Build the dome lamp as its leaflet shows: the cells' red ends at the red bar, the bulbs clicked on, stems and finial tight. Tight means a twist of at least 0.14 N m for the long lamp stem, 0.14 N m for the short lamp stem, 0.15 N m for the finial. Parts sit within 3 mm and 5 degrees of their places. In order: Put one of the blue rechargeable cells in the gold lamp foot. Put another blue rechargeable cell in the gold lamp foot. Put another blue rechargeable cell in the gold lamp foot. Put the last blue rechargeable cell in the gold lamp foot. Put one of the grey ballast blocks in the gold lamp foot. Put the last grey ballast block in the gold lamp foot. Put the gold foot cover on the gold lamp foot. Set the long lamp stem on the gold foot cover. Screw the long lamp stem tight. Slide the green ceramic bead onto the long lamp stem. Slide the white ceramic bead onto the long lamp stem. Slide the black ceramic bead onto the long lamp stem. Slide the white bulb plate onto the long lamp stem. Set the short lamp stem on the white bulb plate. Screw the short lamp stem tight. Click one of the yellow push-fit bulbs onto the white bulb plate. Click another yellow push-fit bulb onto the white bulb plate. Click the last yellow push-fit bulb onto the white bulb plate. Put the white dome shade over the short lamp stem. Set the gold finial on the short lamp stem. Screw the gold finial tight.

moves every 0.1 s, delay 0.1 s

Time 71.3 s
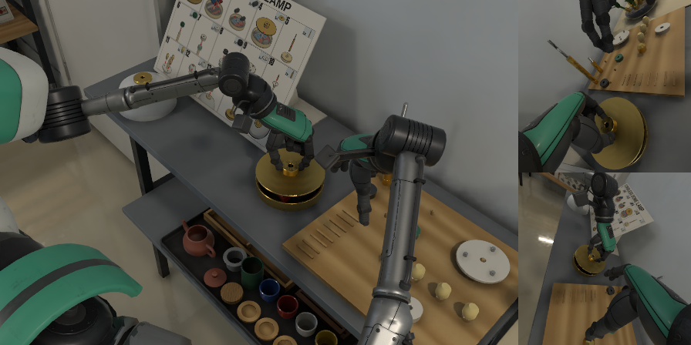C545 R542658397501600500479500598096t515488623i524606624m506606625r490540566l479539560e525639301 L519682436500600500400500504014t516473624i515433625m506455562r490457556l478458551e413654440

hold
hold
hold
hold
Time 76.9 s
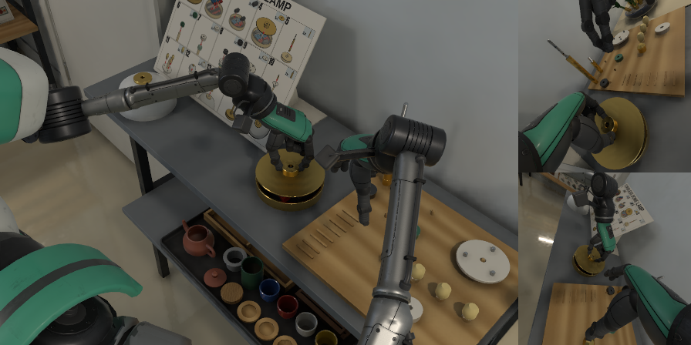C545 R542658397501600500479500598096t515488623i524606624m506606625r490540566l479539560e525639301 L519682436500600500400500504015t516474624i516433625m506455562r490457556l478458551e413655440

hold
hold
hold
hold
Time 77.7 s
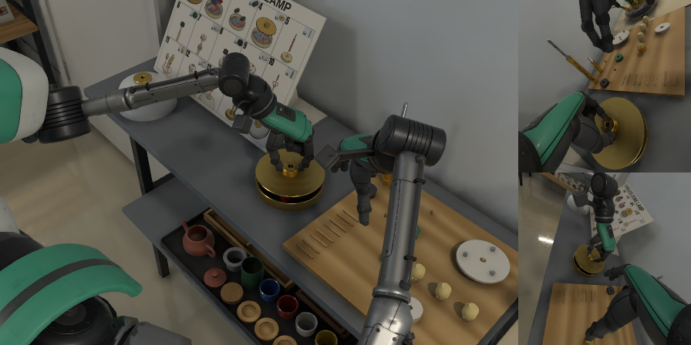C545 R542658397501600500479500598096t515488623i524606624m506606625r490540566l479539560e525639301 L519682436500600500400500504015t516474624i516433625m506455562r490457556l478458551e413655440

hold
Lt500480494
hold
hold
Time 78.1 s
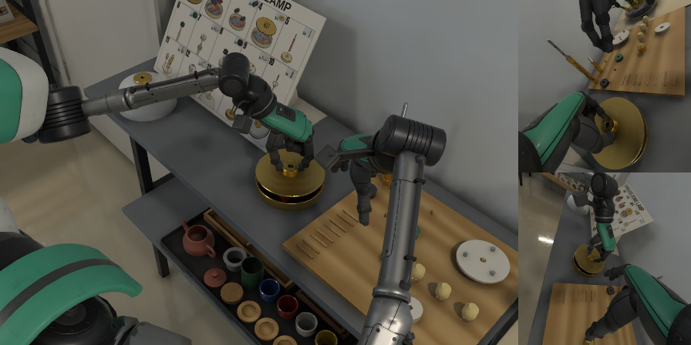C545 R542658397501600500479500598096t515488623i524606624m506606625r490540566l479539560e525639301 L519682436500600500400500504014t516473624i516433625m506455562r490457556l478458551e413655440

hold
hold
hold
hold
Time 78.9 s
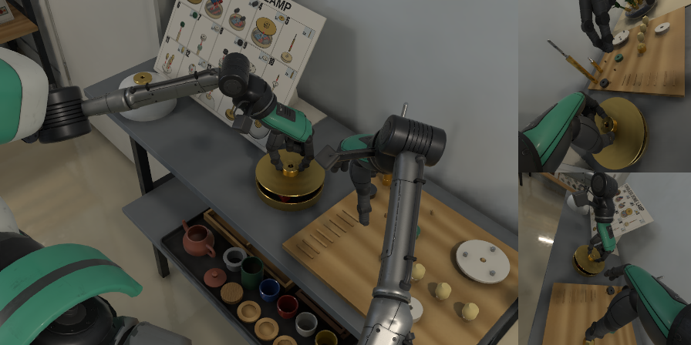C545 R542658397501600500479500598096t515488623i524606624m506606625r490540566l479539560e525639301 L519682436500600500400500504014t515473624i516433625m506455562r490457556l478458551e413655440

hold
hold
hold
hold
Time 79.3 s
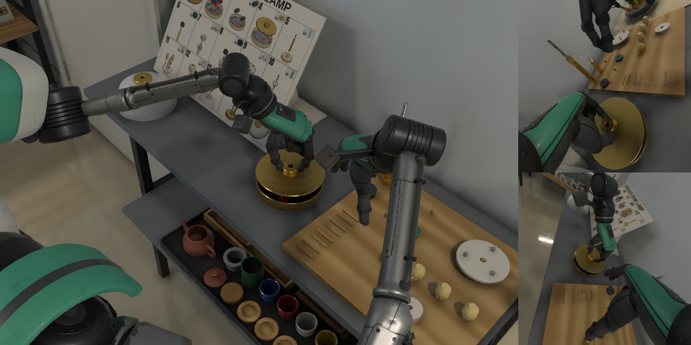C545 R542658397501600500479500598096t515488623i524606624m506606625r490540566l479539560e525639301 L519682436500600500400500504014t515473624i516433625m506455562r490457556l478458551e413655440

hold
hold
hold
hold
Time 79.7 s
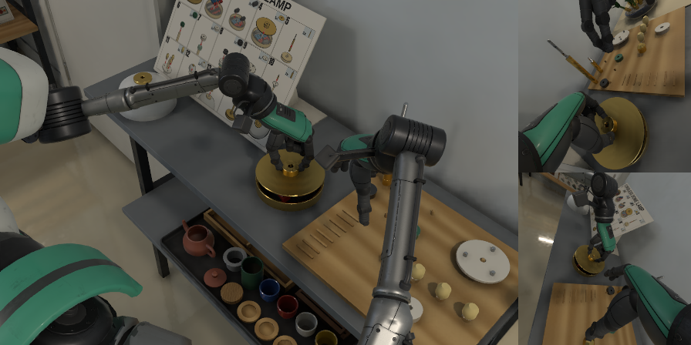C545 R542658397501600500479500598096t515488623i524606624m506606625r490540566l479539560e525639301 L519682436500600500400500504014t515473624i516433625m506455562r490457556l478458551e413655440

hold
hold
hold
hold
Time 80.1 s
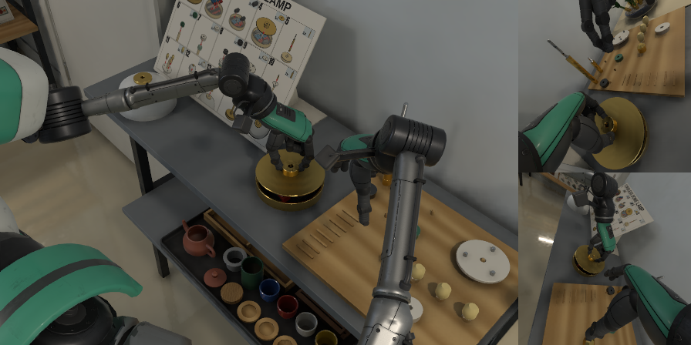C545 R542658397501600500479500598096t515488623i524606624m506606625r490540566l479539560e525639301 L519682436500600500400500504014t515473624i516433625m506455562r490457556l478458551e413655440

hold
hold
hold
hold
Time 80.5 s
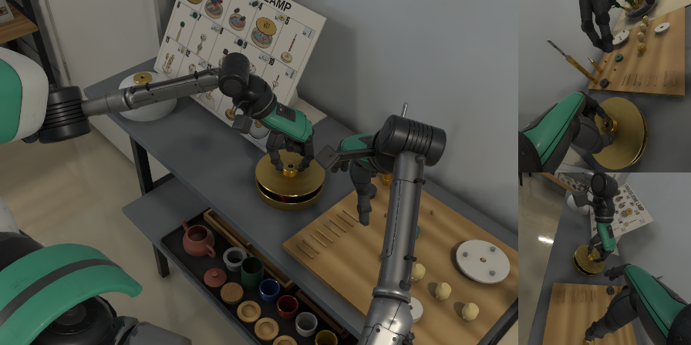C545 R542658397501600500479500598096t515488623i524606624m506606625r490540566l479539560e525639301 L519682436500600500400500504014t515473624i516433625m506455562r490457556l478458551e413655440

hold
hold
hold
hold
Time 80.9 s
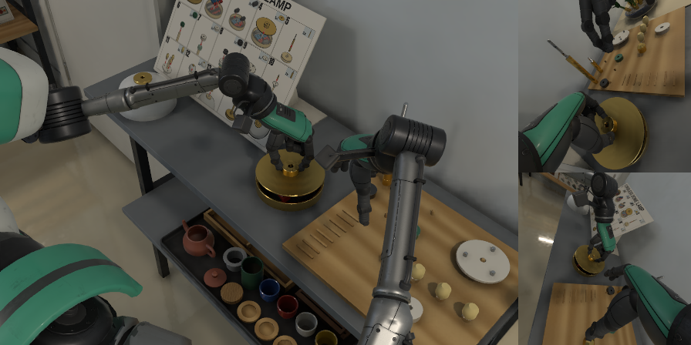C545 R542658397501600500479500598096t515488623i524606624m506606625r490540566l479539560e525639301 L519682436500600500400500504014t515473624i516433625m506455562r490457556l478458551e413655440

hold
hold
hold
hold
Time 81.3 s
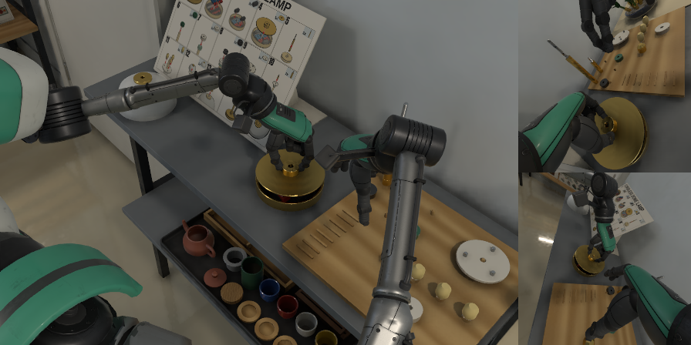C545 R542658397501600500479500598096t515488623i524606624m506606625r490540566l479539560e525639301 L519682436500600500400500504014t515473624i516433625m506455562r490457556l478458551e413655440

hold
hold
hold
hold
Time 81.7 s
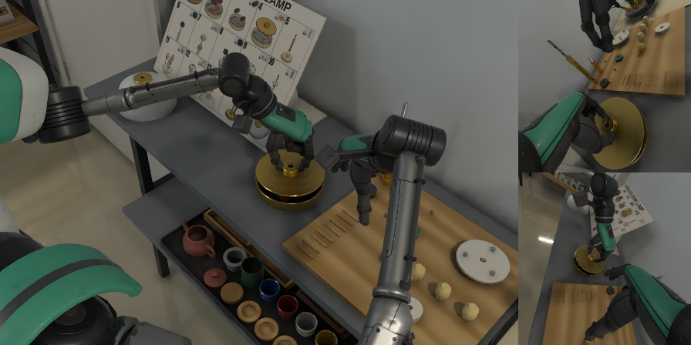C545 R542658397501600500479500598096t515488623i524606624m506606625r490540566l479539560e525639301 L519682436500600500400500504014t515473624i516433625m506455562r490457556l478458551e413655440

hold
hold
hold
hold
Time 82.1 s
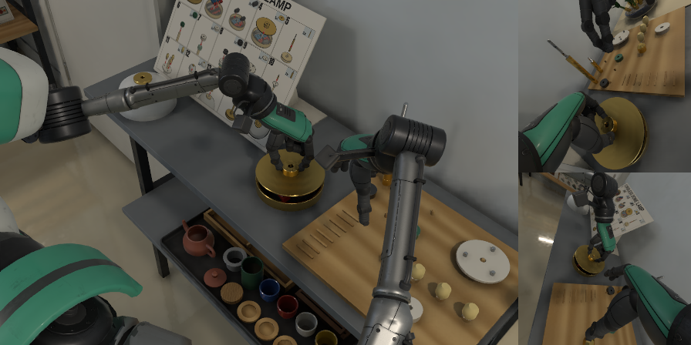C545 R542658397501600500479500598096t515488623i524606624m506606625r490540566l479539560e525639301 L519682436500600500400500504014t515473624i516433625m506455562r490457556l478458551e413655440

hold
hold
hold
hold
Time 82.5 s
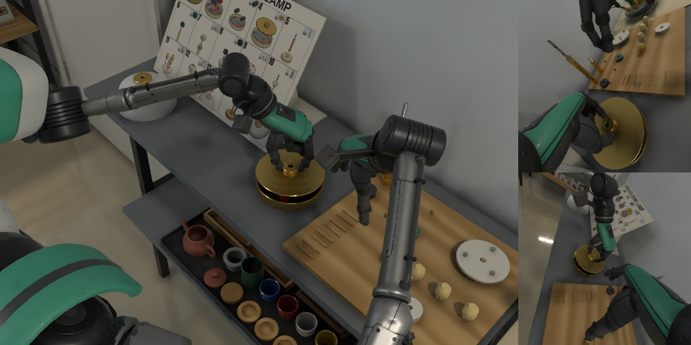C545 R542658397501600500479500598096t515488623i524606624m506606625r490540566l479539560e525639301 L519682436500600500400500504014t515473624i516433625m506455562r490457556l478458551e413655440

hold
Lt503480494i503521493
hold
hold
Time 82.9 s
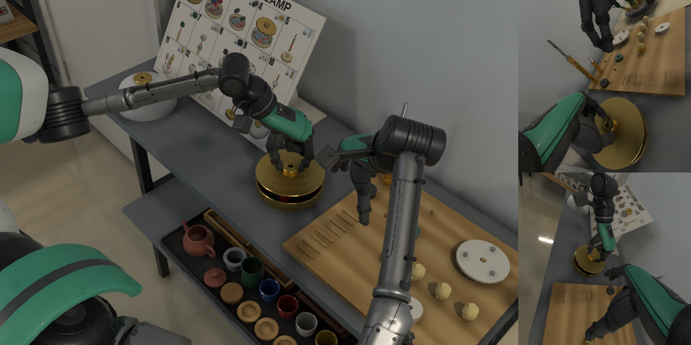C545 R542658397501600500479500598096t515488623i524606624m506606625r490540566l479539560e525639301 L519682436500600500400500504014t515473624i516433625m506455562r490457556l478458551e413655440

hold
hold
hold
hold
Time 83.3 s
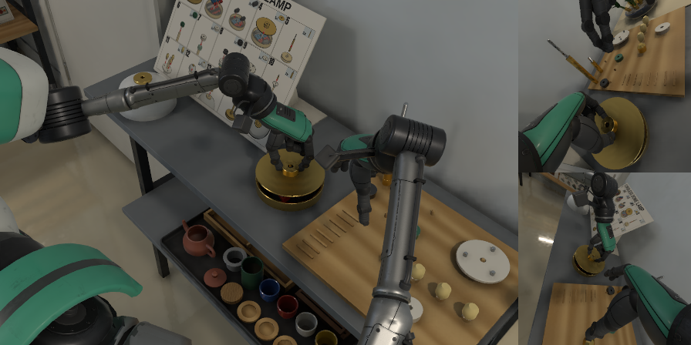C545 R542658397501600500479500598096t515488623i524606624m506606625r490540566l479539560e525639301 L519682436500600500400500504014t516473624i516433625m506455562r490457556l478458551e413655440

hold
hold
hold
hold
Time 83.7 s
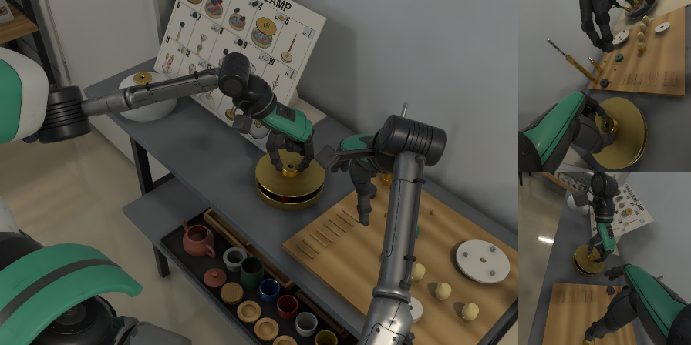C545 R542658397501600500479500598096t515488623i524606624m506606625r490540566l479539560e525639301 L519682436500600500400500504014t516473624i516433625m506455562r490457556l478458551e413655440

hold
hold
hold
hold
